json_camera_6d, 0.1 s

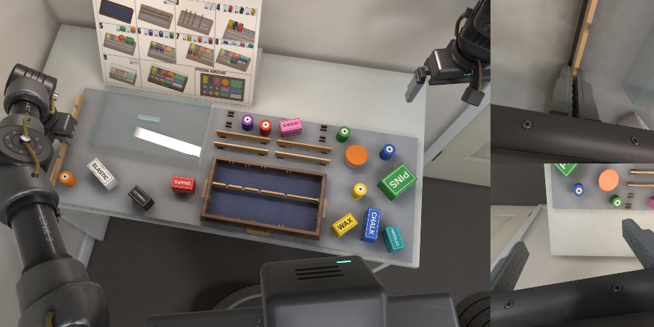R 380 -137 882, 1 36 93, -100 8 -2, 110. L -471 -64 1187, 2 36 93, 99 15 -7, 3. Base. Camera 1113, -1 -35 -93
{"right": {"position": [0.380, -0.137, 0.882], "rotation": [0.076, 0.931, -0.356, -0.997, 0.075, -0.017], "gripper": 0.110}, "left": {"position": [-0.471, -0.064, 1.187], "rotation": [0.168, -0.922, 0.349, 0.986, 0.152, -0.074], "gripper": 0.003}, "base": [0.000, 0.000, 0.000]}

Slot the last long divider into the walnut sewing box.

{"right": {"position": [0.380, -0.137, 0.882], "rotation": [0.076, 0.931, -0.356, -0.997, 0.075, -0.017], "gripper": 0.110}, "left": {"position": [-0.471, -0.065, 1.183], "rotation": [0.168, -0.922, 0.349, 0.986, 0.151, -0.074], "gripper": 0.000}, "base": [0.000, 0.000, 0.000]}
